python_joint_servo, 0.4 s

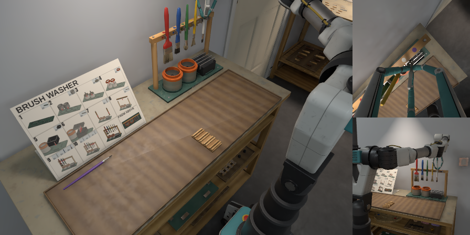R joints 98 35 -72 40 -104 104 -12, 717 -347 310, 6 0 -100, -96 -27 -6, 5, tips 0 -9 198, 8 4 199, -8 5 199. Torso joints 386. Base. Camera -29 591 851, 49 -50 -72, -70 -71 2
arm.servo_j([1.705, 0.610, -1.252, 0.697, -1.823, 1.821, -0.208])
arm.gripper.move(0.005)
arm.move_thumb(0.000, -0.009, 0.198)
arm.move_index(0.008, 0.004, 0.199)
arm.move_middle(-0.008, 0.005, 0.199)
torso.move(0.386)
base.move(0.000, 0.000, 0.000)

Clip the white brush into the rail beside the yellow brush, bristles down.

arm.servo_j([1.709, 0.603, -1.257, 0.689, -1.830, 1.818, -0.222])
arm.gripper.move(0.000)
arm.move_thumb(-0.001, -0.003, 0.197)
arm.move_index(-0.003, 0.000, 0.195)
arm.move_middle(0.004, -0.002, 0.194)
